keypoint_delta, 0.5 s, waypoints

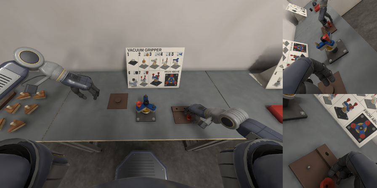R 298 555 249, -1 100 -1, -37 0 93, 27, tips 15 18 124, 16 76 126, 6 44 74, -10 40 66, -22 39 60. L -262 388 283, 0 100 0, -100 0 -9, 35, tips 16 -22 125, 24 -72 126, 7 -72 125, -10 -40 66, -21 -39 60. Base. Head 0 52. Camera 590, 0 79 61, 100 0 0

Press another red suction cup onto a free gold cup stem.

R499501499499500509505499494t500505500i500495500m500500500r500500500l500500500 L499501499497500502506499502t500500500i500501500m499500500r500500499l500500500 B500500500
